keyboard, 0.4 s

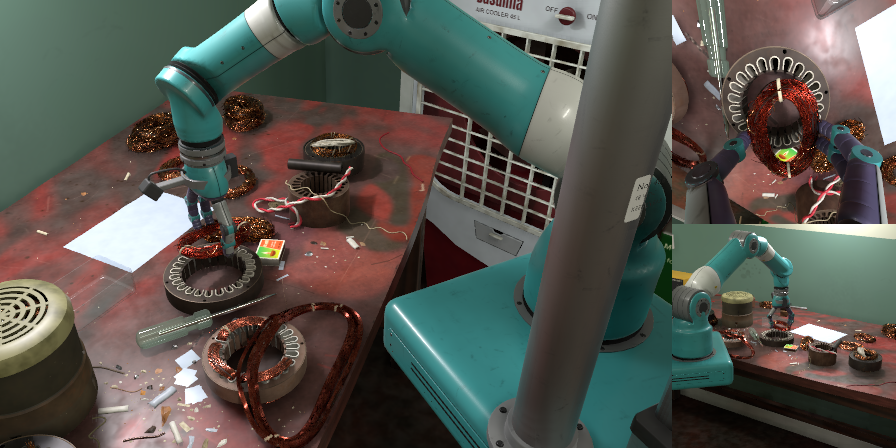R -180 500 736, 0 100 2, -58 -1 82, 63, tips 0 -40 122, 10 38 123, -10 37 123. Camera 580, -1 55 84, 100 1 0

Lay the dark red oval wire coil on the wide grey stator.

> a12 f16 w1 e2 x15
